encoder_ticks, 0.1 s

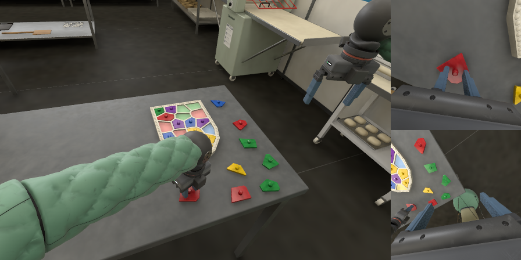R joints 101 18 -65 101 -73 115 -92, 638 68 307, 0 0 -100, 0 -100 0, 110. L joints -6 117 0 134 105 -67 81, 510 445 21, 0 0 -100, 63 -78 0, 32. Torso joints 533. Base. Camera 177 482 615, 72 -7 -69, -3 -100 8
3198,2258,1307,3195,1215,3358,1006,110,1977,3376,2046,3570,3244,1288,2970,32,533,0,0,2048

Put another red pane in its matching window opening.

3198,2258,1307,3195,1215,3358,1006,110,1978,3375,2046,3570,3245,1288,2969,9,533,0,0,2048
